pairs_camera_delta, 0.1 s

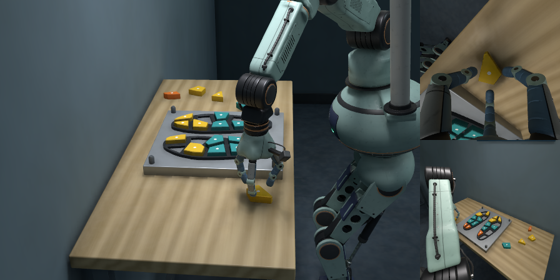R 116 109 1360, 4 88 48, -97 14 -18, 53, tips 0 -35 146, 30 17 147, -30 17 146. Base. Camera 784, -4 -88 -47

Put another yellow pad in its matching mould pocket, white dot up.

position x=+0 y=+4 z=+2 rotation rx=+0.0 ry=+0.0 rz=+0.0 grip=-1 thumb thumb_x=+0 thumb_y=+0 thumb_z=+0 index index_x=+0 index_y=+0 index_z=+0 middle middle_x=+0 middle_y=+0 middle_z=+0 | base forward=+0 left=+0 turn_left=+0.0
